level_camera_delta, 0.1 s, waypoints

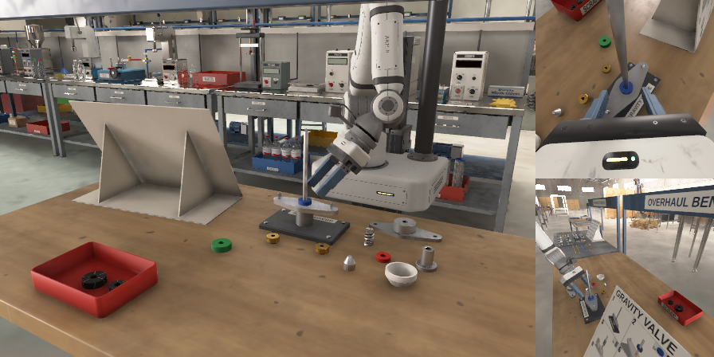R 108 319 911, -67 73 -12, -17 0 99, 60. Base. Camera 420, 0 31 95, 100 1 0

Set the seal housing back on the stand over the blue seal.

R580500490500500499500 B500500500
